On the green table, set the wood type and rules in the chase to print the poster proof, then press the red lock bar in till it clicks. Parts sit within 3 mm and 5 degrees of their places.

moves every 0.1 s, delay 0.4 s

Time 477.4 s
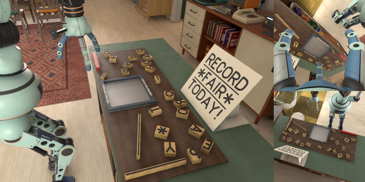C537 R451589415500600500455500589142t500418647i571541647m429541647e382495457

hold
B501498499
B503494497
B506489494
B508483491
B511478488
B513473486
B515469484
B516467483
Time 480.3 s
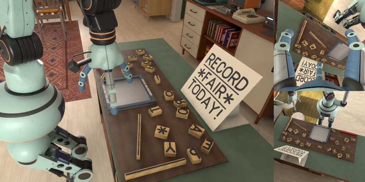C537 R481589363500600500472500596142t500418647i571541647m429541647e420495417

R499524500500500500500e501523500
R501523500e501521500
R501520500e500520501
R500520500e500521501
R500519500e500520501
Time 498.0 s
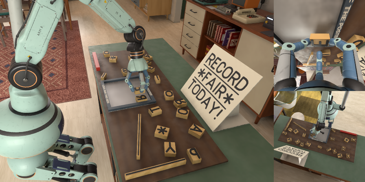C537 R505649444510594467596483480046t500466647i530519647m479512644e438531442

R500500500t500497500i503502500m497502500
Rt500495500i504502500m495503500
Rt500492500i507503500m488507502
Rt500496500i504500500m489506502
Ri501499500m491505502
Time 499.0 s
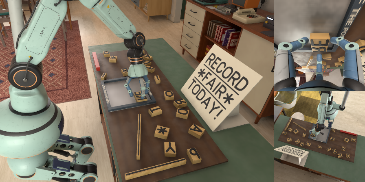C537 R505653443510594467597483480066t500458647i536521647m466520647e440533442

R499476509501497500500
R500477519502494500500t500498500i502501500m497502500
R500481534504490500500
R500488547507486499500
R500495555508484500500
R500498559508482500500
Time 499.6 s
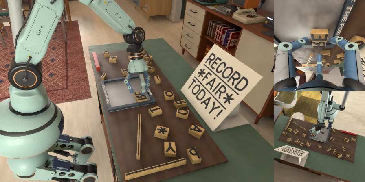C537 R505645446511594469597483483066t500458647i536521647m465520647e435529441

R500500559509482500500
R501501560509482501500
R501501562509481502500
R501501561509481503500
R501501560509481503500
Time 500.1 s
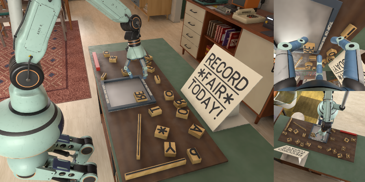C537 R505640474518597485598483509071t500457647i537522647m463522647e433529446

R501502561509481503500
R501502561509482504500
R501502561508482504500
R502501561508481504500
R502502562508481505500
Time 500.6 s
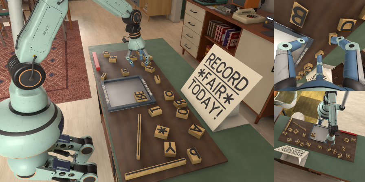C537 R506641507515599506590483539071t500457647i537522647m462522647e438536457

R502503562508482506500
R502505560507482506500
R502507557506483506500
R503510552505484505500
R502511540505488504500
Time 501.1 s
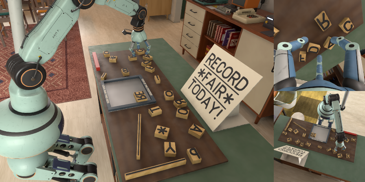C537 R506641541502597522574484566071t500457647i537522647m462522647e447552472

R501512528504492503500
R501508515502496502500
hold
hold
hold
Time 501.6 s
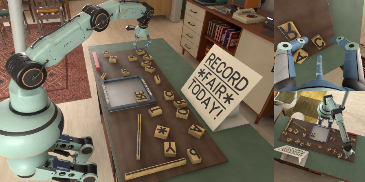C537 R506645568485595529555483582071t500457647i537522647m462522647e455584488

R501510501
R501519501t500501500i499499500m500499500
R500518501t500505499i494496499m505497499
R500511500t500505500i495497500m504497500
R500505500t500512500i489494500m510494500
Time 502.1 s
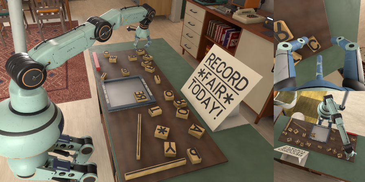C537 R506647570483594530553483583071t500457647i537522647m462522647e455591490

Rt500512500i491495500m510494500
Rt500502499i496498499m503498499
Rt500503498i496497497m506495497
Ri497498498m506494497
R500499500t500508498i495497498m507493498
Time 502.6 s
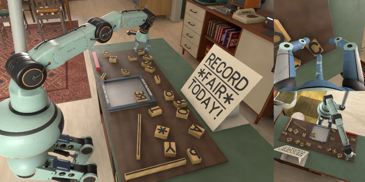C537 R506654570483594530553483583055t500464647i530517647m468519647e456591490

R500491500
R500481499
R500476491i499499500m506492498
R500476480
R499480465500502500500
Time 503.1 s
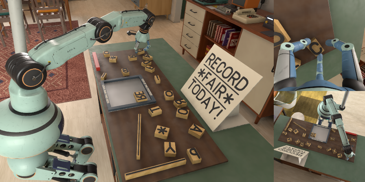C537 R506653570483594530553483583048t500465646i523513645m470519646e455591490

R498487451500503500500
R497493442500503500500
R497498438500503500500
R497500438499503501500
R497500437499503501500
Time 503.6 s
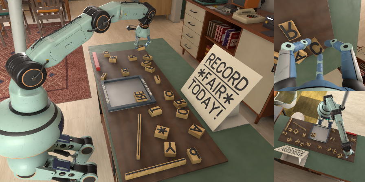C537 R506642559484594530555483582047t500466646i521512644m470519646e453566478

R497500438499503501500t500506499m505491498
R497501437499504500500
R497501437498504500500
R497500439498503501500
R498500438499503501500
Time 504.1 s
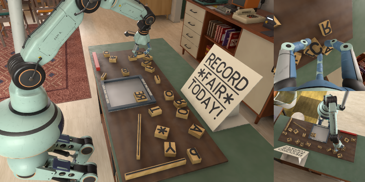C537 R505641526486594532560482578047t500466646i521512644m470519646e448544458

R498501437499503501500
R498502438499503500500
R498504440499503500500
R498506442499503501500
R498509448499503501500
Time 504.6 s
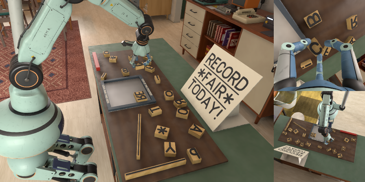C537 R503641492489594533565482574047t500465647i521512644m470518646e442534443

R499510460
R499510474499501500500
R500507487
hold
hold
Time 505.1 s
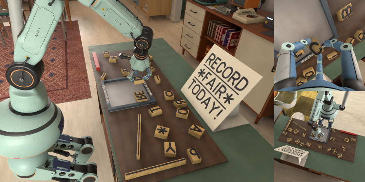C537 R502644461490594534569482570047t500465647i521512644m470518646e440531433

hold
R499505502500501501500
R499511503500501502500
R500516500501501502500
R501516497t500505499m504494499
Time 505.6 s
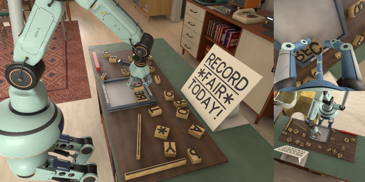C537 R502646456491594533570482570047t500465647i521512644m470518646e440531433

R501510497t500502500m501498500
R500504499t500499500i501501500m499500500
Rt500497500i503502500m497501500
Rt500495500i505503501m496502500
Rt500493500i511506502m494503500
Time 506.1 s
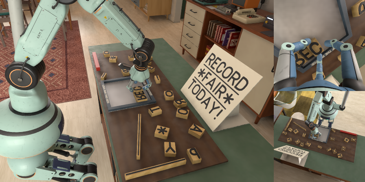C537 R502652456489593534571483568047t500465647i521512644m470518646e444534433

Rt500497500i510506502m496502500
Ri509505501m499500500
hold
hold
R500490500
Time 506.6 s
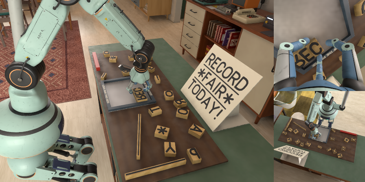C537 R502653456489593534571483568061t500459647i528516646m464521647e445534433

R501480500500499500500
R505478499498494499500
R511480497496488499500t500497500i503502501m498501500
R521485496494478497500
R529492495493469496500i503502500
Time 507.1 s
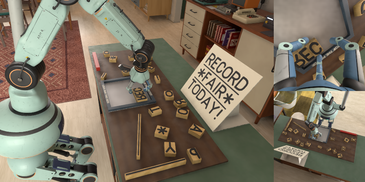C537 R502650456489593534571483569066t500459647i535520646m464521647e443533432

R533497494492463494500
R535500492492461492500
R535504492494460491500
R535508492495460490500
R534510492496462489500
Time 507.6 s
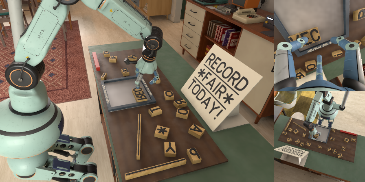C537 R512642454484597520539488591071t500456647i538522647m463522647e448537435

R530510493498466490500
R523510494499473492500
R515509496499483494500
R507505498500492497500
hold
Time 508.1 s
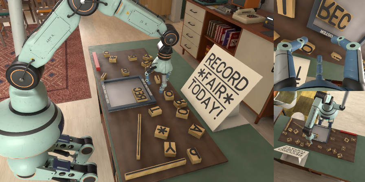C537 R531645449493600501466497594072t500456647i538522646m463522647e457546437

R500501500500500499500
hold
hold
R499510499
R498519498t500504500i497498500m502498500
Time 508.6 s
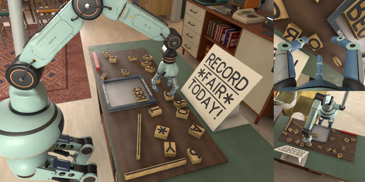C537 R536648447499600500446500584072t500456647i538522646m463522647e459547437

R499518499t500504499i495497499m505497499
R499513500t500505500i496498500m504498500
R500506500t500512500i490494500m510494500
Rt500512500i490495500m510494500
Rt500504500i496498500m503498500
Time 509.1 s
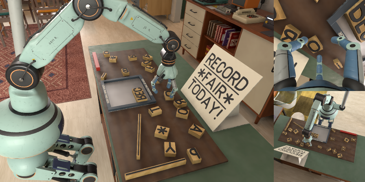C537 R536653446500600500446500584069t500458647i537521646m463521647e460549437

Rt500501498i500500499m503496498
Rt500503498i499499499m506494497
R500499500m505494498
R500490500t500508498i495497499m507494498
R499481501500501500500
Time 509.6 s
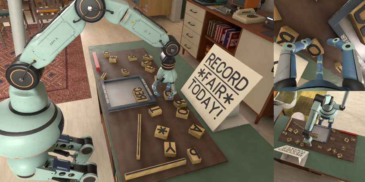C537 R536656446500600500446500584053t500465647i528516646m469520647e461549437

R494476503500506500500m507493498
R488477507500513500500
R479482512500522500500
R470488517501530501500t500507499m505491498
R464492520501536501500
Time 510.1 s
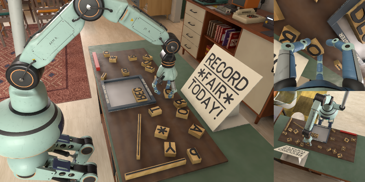C537 R535650447500600500447500585049t500465646i524514645m471520646e458546437

R461495522500539500500
R461499522500540500500
R462503522501540501500
R463506521501539501500
R467507519500534501500
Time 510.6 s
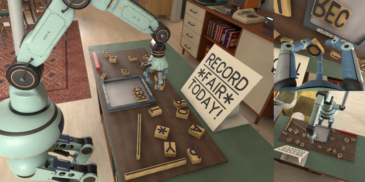C537 R521643455501600500496500600049t500465647i524514645m471519646e445535439

R475507514500525501500
R484508509501517501500
R492505504501509500500
hold
R500500500500500501500
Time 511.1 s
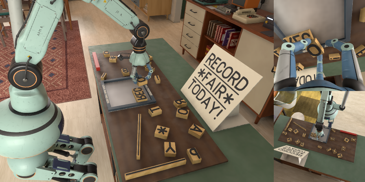C537 R501645466501600499560500580049t500465647i524514645m471519646e436530442

hold
hold
R500507500498501500500m505491498
R499516500496502500500
R500519499
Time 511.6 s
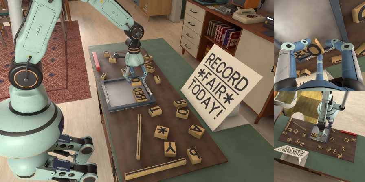C537 R498647468500600500569500572049t500465647i524514645m471519646e435530442

R500517498t500505499m504494499
R500511498t500502500m501498500
R500504499t500499500i501501500m499501500
Rt500497500i503502500m497502500
Rt500495500i505503501m496502500
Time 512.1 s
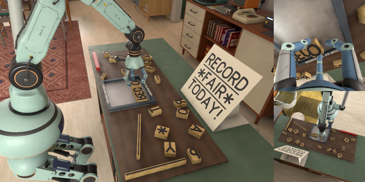C537 R498653468500600496571503571049t500465647i524514645m470519646e439533444

Rt500494500i509505501m494502500
Rt500496500i509505502m497500500
Rt500499500i507504501
hold
Ri502501500
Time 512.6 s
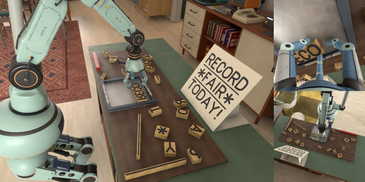C537 R498655467500600496571503571057t500461647i527516645m467521647e440533444

hold
hold
R500490500
R500481501
R499476508
R499476519t500497499i503502500m498501500
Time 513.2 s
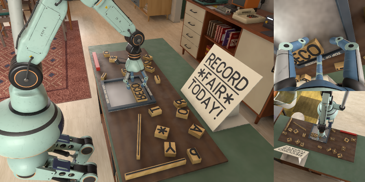C537 R498655467500600496570503571066t500459647i535520646m464521647e440533444

R498481535
R497488547
R496495555501500500500t500499500
R496499559502499500500
R496500559
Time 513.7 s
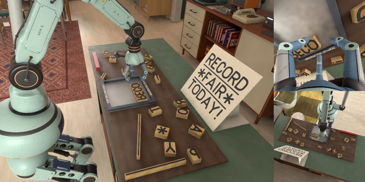C537 R498645473500600496571503571068t500458647i536521646m464521647e435530445

R496501560
R496501561502500500500
R496502559
R496503560
R496504560502499500500
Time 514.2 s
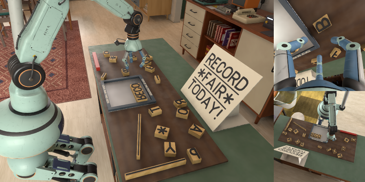C537 R496642504500600497570502571071t500456646i538522646m463522647e439537458

R497507557
R497509551
R498511540
R498510526
R499506512
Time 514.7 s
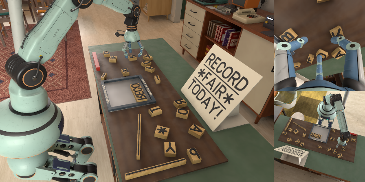C537 R494644536500600499569501572071t500456646i538522646m463522647e442551476

hold
hold
R501500499501500500500
hold
hold
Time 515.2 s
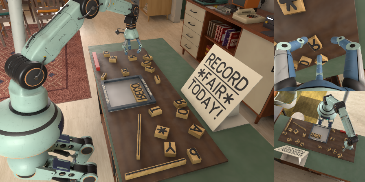C537 R493648552500600499569501572071t500456646i538522646m463522647e443561485

R501510501
R502519501t500504500i497498500m502499500
R501519500i496497500m505497500
R500512500t500504500m504498500
R500506500t500512500i490494500m510494500
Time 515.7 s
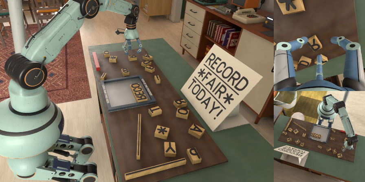C537 R493649552500600500569500572071t500456646i538522646m463522647e444561485

Rt500512500i490494500m510494500
Rt500502500i499499500m502499500
Rt500501499i498499499m504496498
Rt500502498i498499498m506494497
R500498500t500507498i494497498m508492497
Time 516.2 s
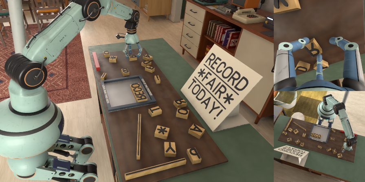C537 R494656552500600500569500572056t500464647i531518646m469519647e445564486

R500490500t500508498m507493498
R500481498
R500476491t500507499m505493499
R500476480m505492498
R501480464
